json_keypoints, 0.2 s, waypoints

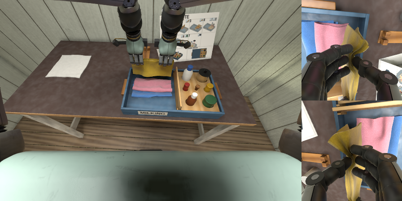R 603 -74 996, 26 -1 -97, -97 5 -26, 5, tips 0 -9 143, 23 7 145, 0 13 147, -23 6 145. L 610 66 997, 26 -1 -97, 97 -5 26, 4, tips 0 9 143, 23 -7 145, 0 -13 147, -23 -9 145. Base. Head 0 58. Camera 124 0 1368, 53 0 -85, 0 -100 0
{"right": {"points": [572.4, -73.4, 1112.3, 615.2, -74.7, 999.5, 591.6, -73.6, 993.2], "thumb": [0.0, -9.2, 143.4], "index": [23.0, 6.5, 144.8], "middle": [0.0, 13.0, 147.0], "ring": [-23.0, 6.4, 144.8]}, "left": {"points": [579.1, 67.4, 1113.1, 621.6, 65.5, 1000.3, 598.2, 66.7, 994.0], "thumb": [0.0, 9.4, 143.5], "index": [23.0, -7.1, 145.2], "middle": [0.0, -12.6, 146.8], "ring": [-23.0, -8.6, 145.0]}, "base": [0.0, 0.0, 0.000], "head": [-0.001, 1.014]}

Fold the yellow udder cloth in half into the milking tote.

{"right": {"points": [582.8, -78.5, 1094.5, 624.3, -81.0, 981.4, 605.0, -80.0, 976.1], "thumb": [0.0, -2.1, 140.2], "index": [23.0, 5.7, 144.6], "middle": [0.0, 6.2, 144.6], "ring": [-23.0, 5.8, 144.6]}, "left": {"points": [590.9, 61.3, 1093.5, 631.8, 59.5, 980.2, 612.5, 60.4, 975.0], "thumb": [0.0, 2.1, 140.2], "index": [23.0, -6.2, 144.0], "middle": [0.0, -5.2, 144.0], "ring": [-23.0, -7.0, 144.2]}, "base": [0.0, 0.2, 0.000]}
